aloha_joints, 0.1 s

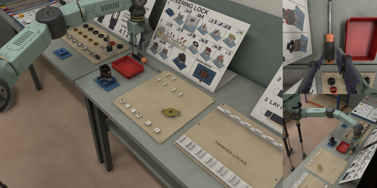R joints -27 99 91 53 83 95 70, 896 3 58, 0 0 -100, -99 12 0, 38. Torso joints 600. Base. Camera 154 -678 682, 55 49 -68, 66 -75 0
[-0.473, 1.725, 1.580, 0.930, 1.444, 1.652, 1.228, 0.31, 0.600, 0.000, 0.000, 0.000]

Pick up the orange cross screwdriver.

[-0.482, 1.696, 1.594, 0.953, 1.460, 1.617, 1.212, 0.31, 0.600, 0.000, 0.000, 0.000]
